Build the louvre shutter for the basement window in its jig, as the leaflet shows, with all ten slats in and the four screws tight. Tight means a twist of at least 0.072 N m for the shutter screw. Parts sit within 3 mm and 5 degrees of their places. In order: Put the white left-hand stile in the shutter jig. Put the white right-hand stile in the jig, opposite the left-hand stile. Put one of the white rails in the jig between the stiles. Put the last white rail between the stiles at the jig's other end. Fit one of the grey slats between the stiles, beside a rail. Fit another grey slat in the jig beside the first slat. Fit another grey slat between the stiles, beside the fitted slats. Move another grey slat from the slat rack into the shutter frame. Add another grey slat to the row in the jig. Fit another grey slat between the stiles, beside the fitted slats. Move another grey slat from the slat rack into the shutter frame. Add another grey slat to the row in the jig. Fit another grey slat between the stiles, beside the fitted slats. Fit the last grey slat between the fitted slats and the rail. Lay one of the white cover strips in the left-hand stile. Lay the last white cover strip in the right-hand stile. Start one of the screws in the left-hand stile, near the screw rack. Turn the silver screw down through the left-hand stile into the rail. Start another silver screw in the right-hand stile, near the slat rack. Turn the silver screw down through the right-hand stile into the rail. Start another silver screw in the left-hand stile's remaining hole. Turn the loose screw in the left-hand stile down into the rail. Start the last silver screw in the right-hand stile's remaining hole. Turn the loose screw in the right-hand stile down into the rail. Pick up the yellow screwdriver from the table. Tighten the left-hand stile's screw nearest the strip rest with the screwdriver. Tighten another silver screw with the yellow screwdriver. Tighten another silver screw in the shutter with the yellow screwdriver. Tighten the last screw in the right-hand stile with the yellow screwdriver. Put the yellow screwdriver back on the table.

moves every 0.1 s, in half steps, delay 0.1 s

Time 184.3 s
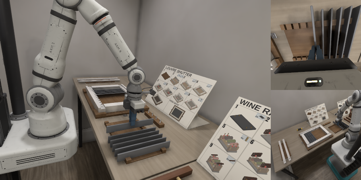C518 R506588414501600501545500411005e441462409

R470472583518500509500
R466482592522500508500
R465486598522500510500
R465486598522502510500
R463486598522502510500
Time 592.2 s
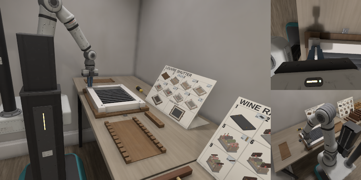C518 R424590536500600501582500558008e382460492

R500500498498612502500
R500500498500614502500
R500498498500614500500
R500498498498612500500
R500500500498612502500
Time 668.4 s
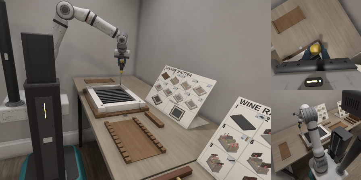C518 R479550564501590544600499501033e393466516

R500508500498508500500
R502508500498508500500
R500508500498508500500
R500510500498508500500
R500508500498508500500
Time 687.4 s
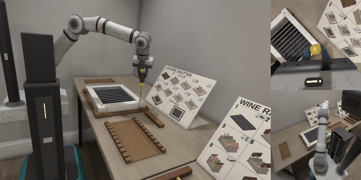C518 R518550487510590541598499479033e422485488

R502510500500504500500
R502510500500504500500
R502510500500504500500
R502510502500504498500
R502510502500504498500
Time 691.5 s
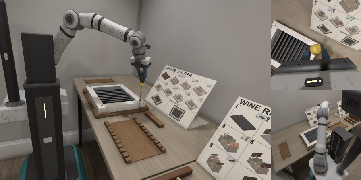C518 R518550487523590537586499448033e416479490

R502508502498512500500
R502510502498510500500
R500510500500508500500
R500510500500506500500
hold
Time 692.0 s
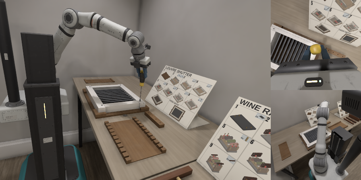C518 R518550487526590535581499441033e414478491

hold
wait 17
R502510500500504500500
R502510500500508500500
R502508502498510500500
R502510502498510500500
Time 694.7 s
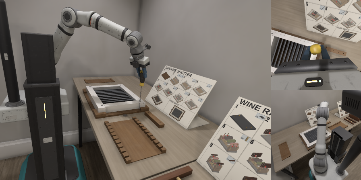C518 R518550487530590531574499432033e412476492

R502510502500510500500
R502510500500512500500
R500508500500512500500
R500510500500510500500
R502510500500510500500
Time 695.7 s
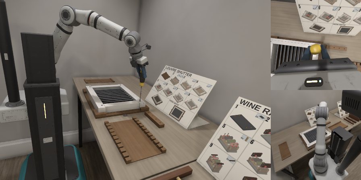C518 R518550487535590525561499421033e409474494

R502510502500510502500
R500510500500510500500
R500510500500510500500
R502510502500508502500
R502510502
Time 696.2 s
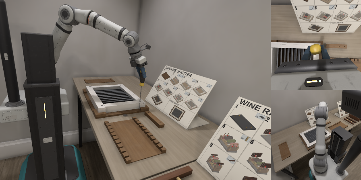C518 R518550487538590522554498416033e408473494

hold
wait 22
R500500500
hold
R500496500
R498490500
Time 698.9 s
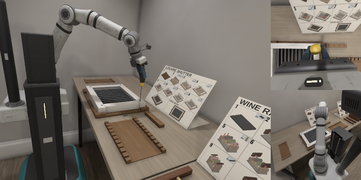C518 R518550487537590522553499415033e408473495

R498484502
R498480500
R494474499500496500500
R487468494500492498500
R476470488500486498500
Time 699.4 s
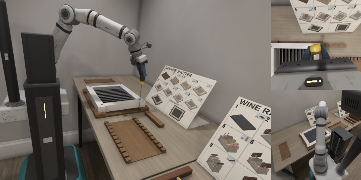C518 R518547487536590522553499415033e407473495

R469480485500480500500
R462490478500474502500
R453496476500470502500
R449498475500468500500
R449498475500468500500
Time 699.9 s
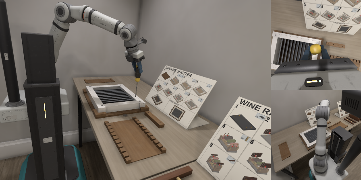C518 R509542483532590529568499427033e403471492

R449500475500470500500
R451500474500470500500
R451500474500468500500
R451500476500468502500
R451498476500470502500
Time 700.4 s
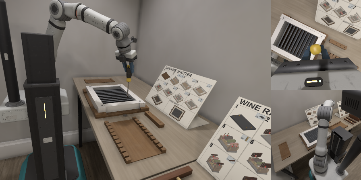C518 R496542476523590536586498449033e398469490

R449498475500470500500
R449498475500468500500
R451500474500468500500
R451498476500468500500
R451498476500470502500
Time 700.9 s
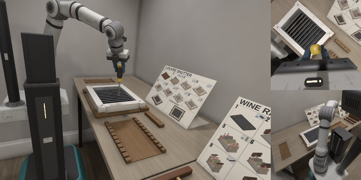C518 R484542471513590541596499472033e395468487

R451498476500470502500
R451500474500470500500
R449500475500470500500
R451504476500472500500
R460514479500478502500
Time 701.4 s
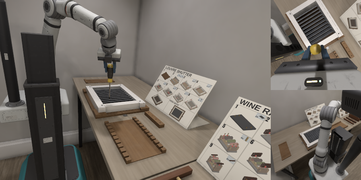C518 R470542464500590544600499502033e392467485

R469524483500488502500
R476526488
R484522493
R491512497
hold
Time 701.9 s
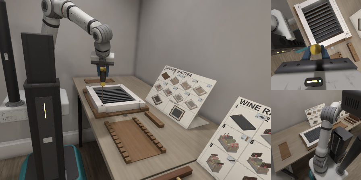C518 R463546461495590544599499512033e390467484

R500500500
hold
hold
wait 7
R500500500500500498500
hold
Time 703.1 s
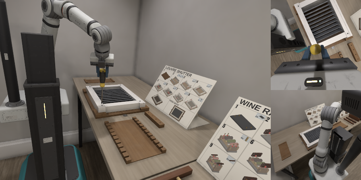C518 R462548460495590543599499512033e390467484

R502502500498502498500
hold
R500502500500502500500
hold
R500502500
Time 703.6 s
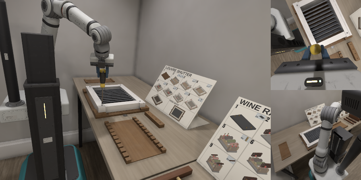C518 R462548460497590543599498511033e390467484

hold
R500502500
R500502500
hold
R500502502
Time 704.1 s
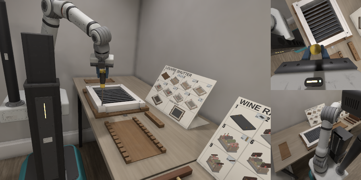C518 R463549460497590543599498511033e390467484

hold
hold
R500502500
hold
R500502500
R500502500
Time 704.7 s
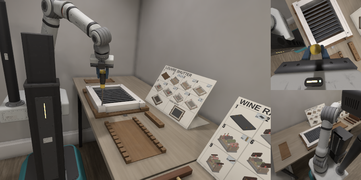C518 R462550460496590543599499511033e390467484

hold
R500502500
hold
R500500500
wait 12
R500504500
R500506500
hold
hold
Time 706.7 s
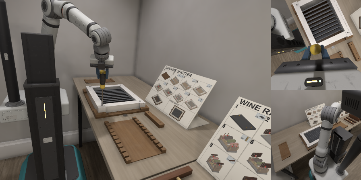C518 R462550460497590543599498511033e390467484

hold
R500508502500504498500
R500506502500510498500
R502506502500514500500
R502508502500514500500
R502508500500514500500
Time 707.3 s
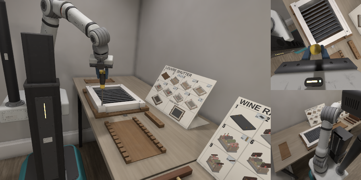C518 R462550460499590543600498505033e389466484

R500508500500516498500
R502506502500516498500
R502508502498516500500
R502508502498514500500
R502508500500514498500
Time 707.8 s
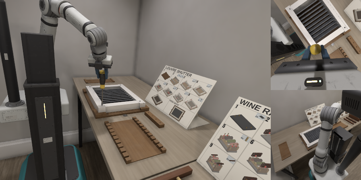C518 R462550460505590543600499492033e387466485

R502506500500512498500
R502506502500510500500
R502508502
R500508500500506498500
R502508500500506498500
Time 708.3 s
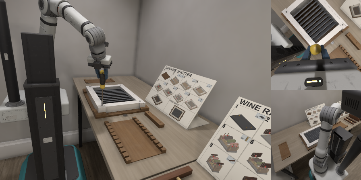C518 R463550460508590543599499484033e386465486

R502508502498506500500
R502508502498506500500
R500508500500506498500
R500506500500506498500
hold
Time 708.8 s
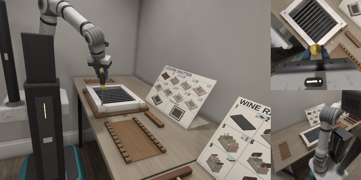C518 R462550460511590542598498479033e385465486

R502508502498506500500
hold
R502508500500508498500
R502506500500512500500
R502506500500516500500
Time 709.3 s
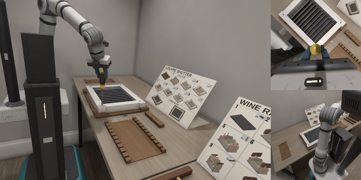C518 R463550460512590541597498475033e384464487

R502508500500516498500
R502508500500516498500
R502508500498516500500
R502508502498516500500
R502508502498514498500
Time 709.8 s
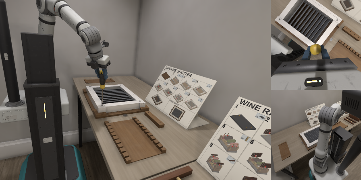C518 R463550460518590540592499462033e382463488

R502508500498512498500
R502508500500508500500
R502506500500506500500
R502508500498506500500
R502508502498506498500
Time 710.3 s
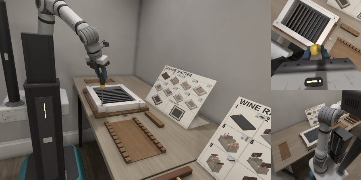C518 R463550460521590538589499454033e380463489

R500508500498506498500
R502508500500506498500
R502506500498506500500
R502508500498506500500
hold
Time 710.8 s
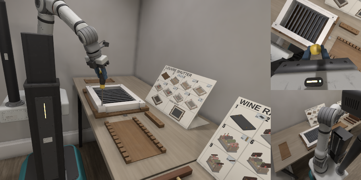C518 R463550460523590537586498450033e379462490

R502508500498506498500
R502508500498506500500
R502506500498508500500
R502508500498512500500
R502508500498512498500
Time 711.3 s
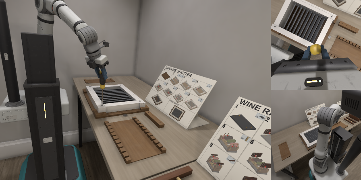C518 R463550460525590536584498446033e378462490

R500508500498508498500
R502508500498506500500
R502508500498506500500
R502506500498506500500
R502508500498506500500
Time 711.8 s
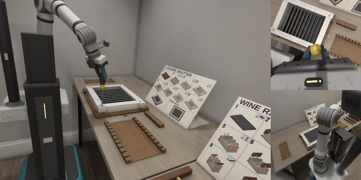C518 R463550460527590534580498440033e377462491

R502508500498508500500
R502506500498512498500
R502508500498516498500
R502508500498516500500
R502508500498516500500
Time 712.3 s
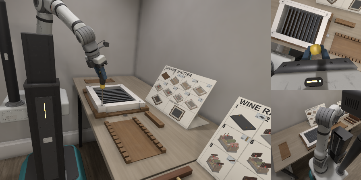C518 R463550460530590532575498433033e375461492

R502508500498516500500
R502508500498516498500
R502506500500514500500
R502508500500514500500
R502508500498516500500
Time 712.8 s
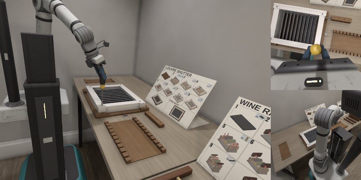C518 R463550459534590527565498424033e373461494

R500508500498516498500
R502508500498516500500
R502508498500516500500
R502508498500516500500
R502508500498516500500
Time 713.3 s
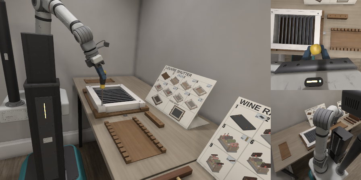C518 R463550459537590523555498416033e371460496

R502508500498514500500
R502508500498512500500
R500508498500510500500
R500508500498508500500
R500508500498506500500
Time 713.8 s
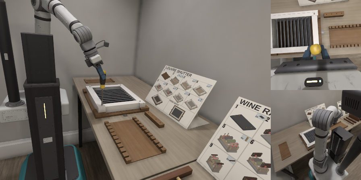C518 R463550459540590519545499411033e369460497

R502508500498506500500
hold
R502508500498504500500
R502508500498506500500
R502508500498506500500
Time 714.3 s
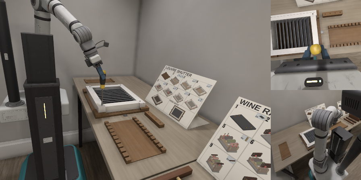C518 R463550459540590517542498409033e369460498

R500508500498506500500
R500508500498506500500
R500508500498506500500
R502508498498506500500
R502508498500506500500
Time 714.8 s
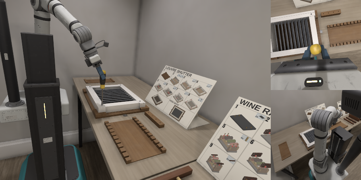C518 R463550459541590515538498407033e368459499

R502508498500506500500
R502508500498506500500
R500508500498506500500
R500508500498506500500
hold
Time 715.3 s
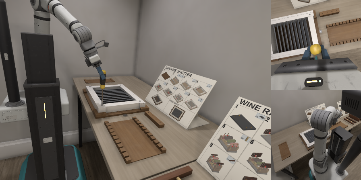C518 R463550459542590513534498406033e367459499

hold
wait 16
R502500500
hold
R502494498
R500488498
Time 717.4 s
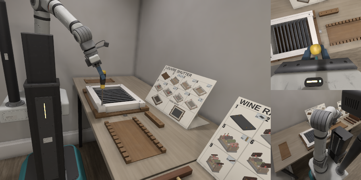C518 R463550459542590513532498405033e367459499

R500482498
R498480500
R497474505498496498500
R494470511498490498500
R486472523500482500500
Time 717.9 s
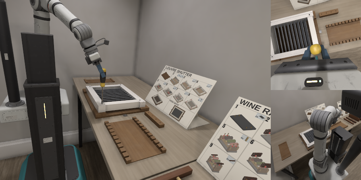C518 R463547459542590513532499405033e366459500

R480480534500476500500
R476488545500470500500
R473496554500468500500
R473500556500466502500
R473500556500466502500
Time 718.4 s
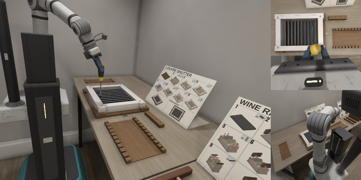C518 R458542469538590521553497415033e361459504

R473498554500468500500
R471498554502468500500
R469500554502468500500
R471500554500468500500
R472500556500466502500
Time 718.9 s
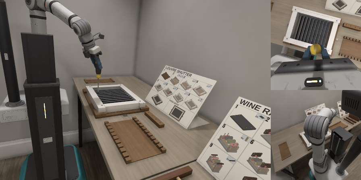C518 R451542483530590531575498434033e355459507

R473498554500466502500
R473498552500468502500
R471498554500468500500
R471498554502468500500
R471498554502466500500
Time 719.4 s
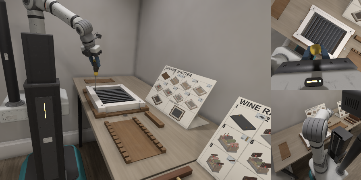C518 R444542497519590538591498459033e351459508

R473498554500468500500
R471500554500468500500
R471498554500468500500
R473498554500466502500
R473498554500466502500
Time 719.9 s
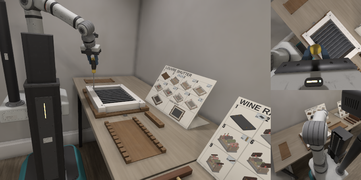C518 R437541512507590542599498487033e347459509

R475498551502468500500
R473498552502468500500
R473498552500468500500
R473500552500468502500
R472504550500470502500
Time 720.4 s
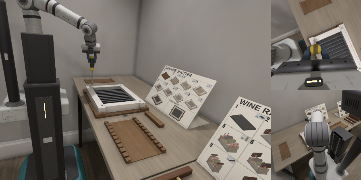C518 R431541524495590543599499514033e345459507

R477514543502478500500
R482524534502488500500
R486528525
R491524516
R495514507
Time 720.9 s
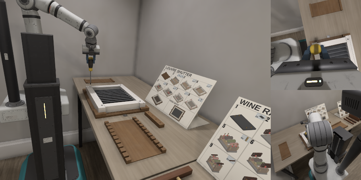C518 R425546536487590541594499533033e346459505

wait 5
R502498500
hold
hold
R500500500
hold
hold
hold
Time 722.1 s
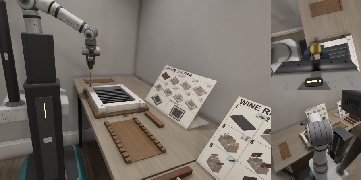C518 R425547537487590541595499533033e346459505

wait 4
R498500500
R496502501
R494502501
R494502501
hold
R498502500
hold
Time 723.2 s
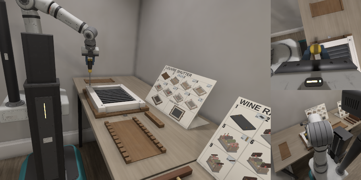C518 R424548537487590541595499533033e345459505

R500502500
hold
R500502500
hold
R500502500
